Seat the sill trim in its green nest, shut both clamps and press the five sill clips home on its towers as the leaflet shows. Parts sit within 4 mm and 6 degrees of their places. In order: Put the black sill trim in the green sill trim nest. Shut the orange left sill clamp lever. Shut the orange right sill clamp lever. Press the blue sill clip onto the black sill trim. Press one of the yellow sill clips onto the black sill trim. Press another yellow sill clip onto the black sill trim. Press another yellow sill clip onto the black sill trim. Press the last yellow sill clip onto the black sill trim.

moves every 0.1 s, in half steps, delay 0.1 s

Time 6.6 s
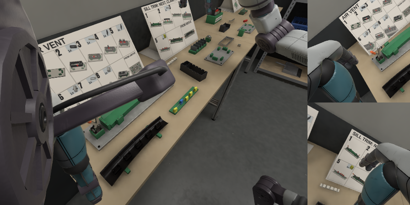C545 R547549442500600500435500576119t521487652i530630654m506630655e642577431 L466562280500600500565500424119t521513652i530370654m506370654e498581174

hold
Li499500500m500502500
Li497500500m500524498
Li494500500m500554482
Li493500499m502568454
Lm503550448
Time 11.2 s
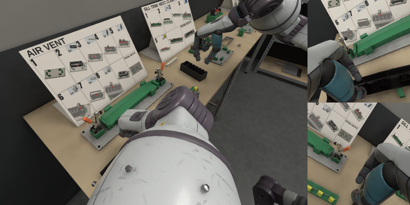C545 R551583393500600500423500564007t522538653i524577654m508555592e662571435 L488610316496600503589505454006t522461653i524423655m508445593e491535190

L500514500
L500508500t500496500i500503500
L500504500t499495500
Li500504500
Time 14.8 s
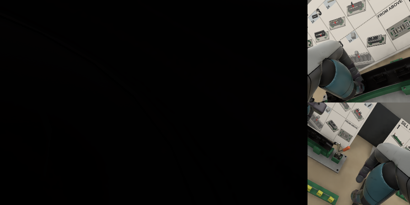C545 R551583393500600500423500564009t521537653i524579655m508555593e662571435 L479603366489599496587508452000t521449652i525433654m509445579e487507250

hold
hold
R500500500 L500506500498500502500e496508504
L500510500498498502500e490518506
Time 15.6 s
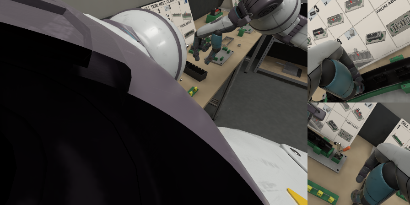C545 R551583393500600500423500564009t521537653i524579655m508555593e662571435 L479607366488599495588508453000t521449652i525433654m509445579e485511250

Lt501497499i501503499
L500500500t500501500i500499500
hold
Lt500501500i500499500
Lt500501500i500499500
Lt500503500i499497500
Lt501509500i499492500m500501504
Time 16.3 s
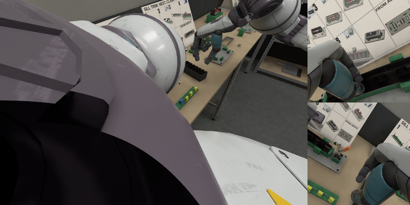C545 R551583393500600500423500564009t521537653i524579655m508555593e662571435 L479608365488599495588508453000t521451653i525431655m509445579e484512251

Lt501509500i499493500m500500507
hold
L500496498m500500503
L500490498m500502505
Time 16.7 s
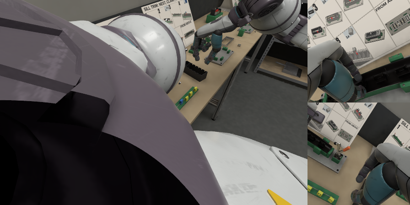C545 R551583393500600500423500564009t521537653i524579655m508555593e662571435 L479608365488599495588508453005t521460653i524424655m509445585e484512251

L500484500m499501506
L500480500m499500506
L496474496t500499500i500501500
L486464484500504498500t500497500i500504500
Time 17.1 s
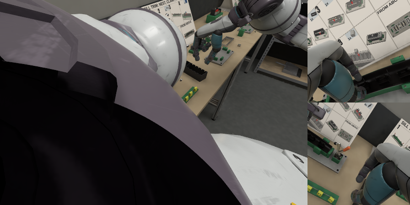C545 R551583393500600500423500564009t521537653i524579655m508555593e662571435 L479605365488599495588508453005t522461653i524423655m508446591e485511249

R494500500t500503500i500499500 L472456468502508496500m500500501
R472498502t500505500i500496500 L460452450502510494500t499497500i500504500
R444496506t500505500 L452454438502510492500t499497500i500504500
R416498513t500505500i500496500 L444462434502510492500i501504500
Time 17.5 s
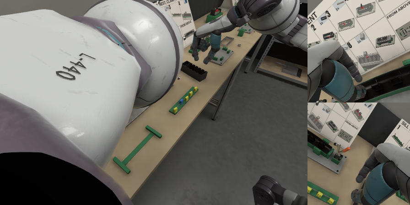C545 R549583394500600500423500564007t522539653i524578655m508555593e660571435 L474596359490599496586507449001t522458653i524427655m508446593e485511237

R400502515t500504500i500496500e422492487 L440472432502510492500t500497500i500504500e499548396
R394506517t500504500i501496500e420490485 L440480430502510494500t500497500i500504500
R394508515t500504500i501496500e422494481 L442486428502510494500i500504500
R402516515t500504500i501496500e430502480 L448494430502510494500t500497500i500504500
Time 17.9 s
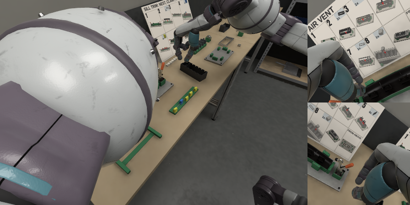C545 R529583396501600499423501564000t522545653i524573655m508554593e644570432 L462589345495600498582503442000t521454653i524431655m508446593e485521215

R416522513t500504500i500496500 L452500436502510494500t500497501
R440532512t500504500i500496500 L464510450500508494500t500497501i500502500
R464532512t499504500i500496500 L472510464500504496500t500496500
R494528522t499501499i500499499 L476512470t501496499i501505499m500500499
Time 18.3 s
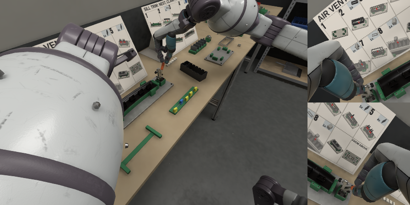C545 R511587399501600500423501564000t522549653i525569655m508554593e631571428 L452589331499600500577500437000t521452654i525434655m508446593e487532200

R516520530t500507498i501493498m500500498 L476512468t501496499i501504499
R526518532t501512496i502488496m500499496 L474516468t501493498i501507498m500500498
R526522532t501515495i503485495 L474522468t501484494i503518493m500500496
R522528530t501515495m500500496 L476528472500500500500
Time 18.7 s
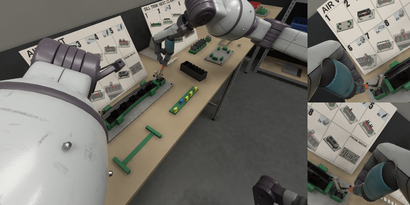C545 R513592404500600500423500564000t522551653i525567655m508554591e635574429 L447592325500600500577500436000t522451654i525435655m508446592e488538194

R518532526t500510497i501491497m500500496e532512508 L480530478t501485495i503516494m500500496
R514530522t500506498i500495498m500500496 L484530484t501490497i502511496m500500496
R512528518t500507498i500494498m500500497 L488530486t501494498i501508497
R508524512t500508498i501493498m500501498 L490526490m500500497
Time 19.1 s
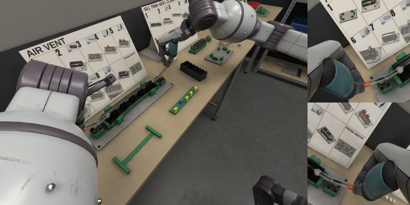C545 R517598409500600500423500564000t522551653i525566655m508554586e642577431 L442598320500600500577500436000t521451653i526436655m508446587e489543190

R506518508t500509497i501492497m500501498 L494520492t501493498i501506498m500500499
R504514506t501510497i502491497 L496514494
R502514504t501511496i502489496 L496514496m500500501
Rt501512496i502488496m500500498 Lt501492498i501507498
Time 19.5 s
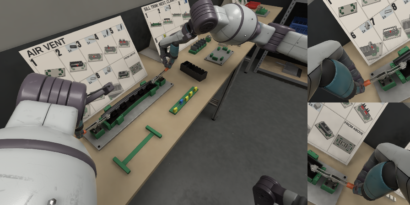C545 R519601411500600500423500564000t522551653i525567655m508555583e644580431 L441601318500600500577500436000t521451653i526436655m508446584e489545189

R500502500t501513496 L498504500t501491497i501508497m501500500
R500492502t501513495i502486495m500501497 L498494500t501490497i501509497m500500499
R504478500t501514495 L500480492t501491497i501508497
R512464490t501512496i502488496 L506462468t501488496i501511496m500499498
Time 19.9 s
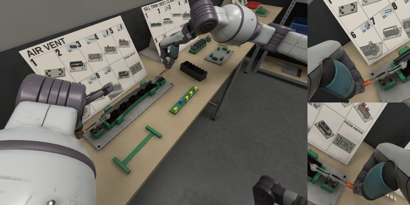C545 R519601412500600500423500564000t521552653i525566655m509555581e644579431 L441601318500600500577500436000t521451653i526436655m509446585e489545188

R518460482t501513495i502486495m500500499 L512452448i502512496m500499497
R514474486t502514495 L508466460t502487496i502513496
Lt502486495i502514495m500500497
Rm500500499 Lt501495498i500505498m500500499
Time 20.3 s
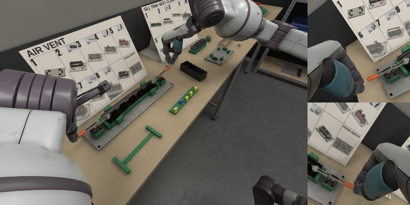C545 R522594409500600500423499564000t521552653i525566655m509556579e645577432 L442593310500600501577501436000t521450653i526436655m509445582e492551182

R498504504 Lt501499500i500498501m500501504
Lt501496499i500499500m500501508
L502498498t501493499i500501500m500501508
R500496496 L502498496t501495499i499500500m500500505
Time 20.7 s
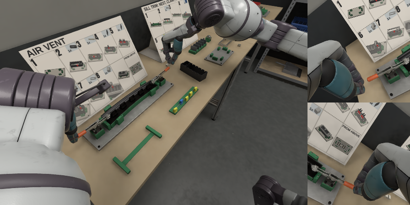C545 R521595410500600500423500564000t521552653i525566655m509556578e645577432 L442594311500600500577500436000t521453654i525437655m509446585e492551182

R500498498 Lt501497499i500499500m500500503
R500498498 L500498500t501494498i500503499m500500503
Lt501494498i501505498m500500501
Lt501496499i500499500m500500501
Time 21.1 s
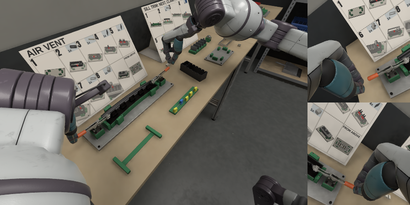C545 R522594409500600500423500564000t521552653i525566655m509556578e645576432 L442593310500600500577500436000t520452654i525436655m509446590e492551182

Li500499500
Li500499500m500500501
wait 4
R508504474502502502500e500496500 L508486482t501496499
R516508446t501510496i502490496m500500502e498498500 L518470462t500505501i498490502
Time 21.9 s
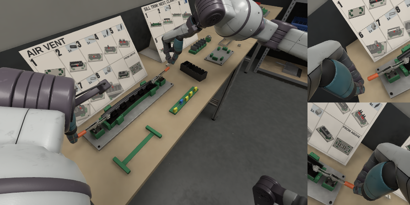C545 R522594409500600500423500564000t521552653i525566655m509556578e645576432 L442593310500600500577500436000t520453654i525437655m509446592e492551182

R521514418504504502500t501498499i500500499m500499507e490506496 L526454442t500531503i496463504m500500501
R523520406504504504500t500488500i499511500m500499513e482514494 L532446430t500548501i496446502
R525532400502504504500t500486500i498513500e476520492 L532450428t501554497i497445498
R527542402502506502500m500500507e472524490 L532462432i499462494
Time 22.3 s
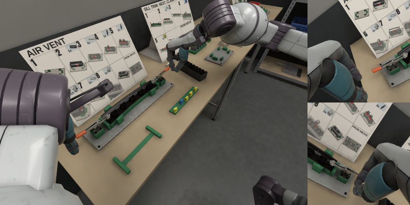C545 R525597394497600503425496566000t521549653i525568654m509555585e643577431 L447584299499600501577501436029t520477657i522409659m509446593e496562175

R525540412502506502500e468522488 L528470444i500480495
R521540420502504502500m500500502e468524486 L522482456
R516538440502502502500m500500501e474524488 L512494476
R510530460502502500500e480516490 L502496492t500501500
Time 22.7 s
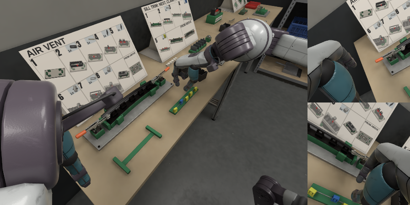C545 R531605375494600504428493569009t521537653i523579655m509555592e637583429 L453578287499600501577501436082t521513652i521374654m509446593e500576170

R506520480
hold
hold
hold
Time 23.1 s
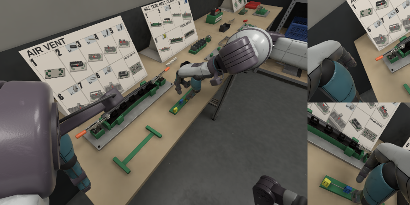C545 R532609369494600506428492569010t521537653i523579655m509555593e634585427 L453577286500600500577500436083t521514652i522374654m509446593e500576170

hold
L500502502
R498502504 L500502504
R498504504
hold
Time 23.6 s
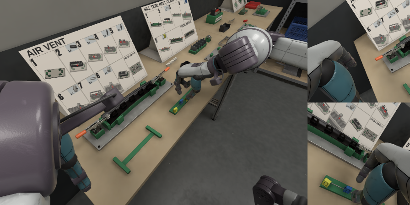C545 R532609369494600505428492569010t521537653i523579655m509555593e634585427 L453578286500600500577500436083t521514652i522374654m509446593e500576170

hold
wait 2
R494508488500500502500
R488518480
R490526482 L498502500
